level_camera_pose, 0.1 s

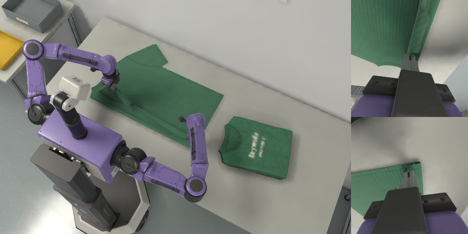R 106 1726 746, 0 100 0, -47 0 -88, 4. L -326 1637 1014, -1 100 -1, -46 -1 -89, 4. Base. Camera 2582, 0 89 45, 100 -1 0
R526932436500600500453500412004 L419909504499600499454499411004 B500500500

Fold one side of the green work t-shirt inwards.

R528934439500600500453500412001 L422916510500600500454500411001
